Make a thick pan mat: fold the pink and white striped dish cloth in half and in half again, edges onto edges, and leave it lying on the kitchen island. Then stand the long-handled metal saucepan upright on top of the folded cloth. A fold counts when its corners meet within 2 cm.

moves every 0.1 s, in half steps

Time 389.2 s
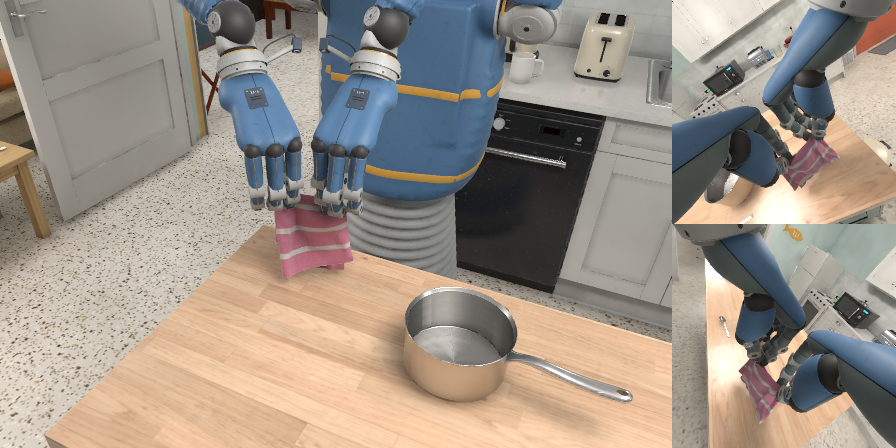C534 R475637480502600502535501406000t528570697i537594699m507585700r478584694e399537593 L502637479498600502538499593000t528415690i539396704m507392699r479400692e580485539

Li499514497r499491501
Lr499491501
hold
hold
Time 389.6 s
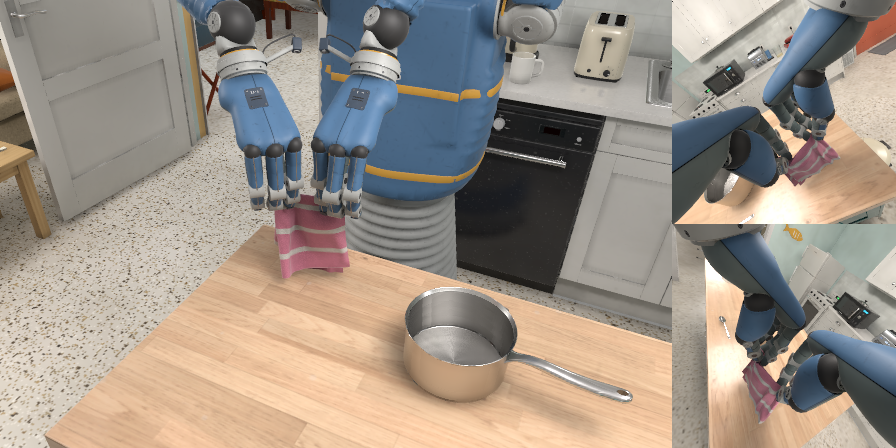C534 R475637480502600502535501406000t528570697i537594699m507585700r478584694e399537593 L502637479498600502538499593000t528415690i539396704m507390699r478390694e580485539

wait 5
Li498514497
hold
hold
Lt503489495
Li499513497
hold
hold
hold
Li499514497
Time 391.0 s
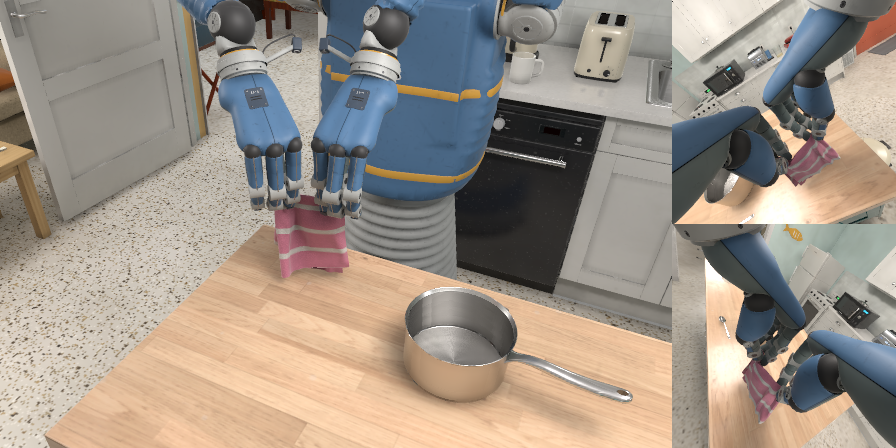C534 R475637480502600502535501406000t528570697i537594699m507585700r478584694e399537593 L502637479498600502538499593000t527415690i538396704m507390699r478389694e580485539

Lt500508502i499511497m500491500r501489501
Li499513497
Li499513497m500490501r501490500
Li499511497m500490501r500490500
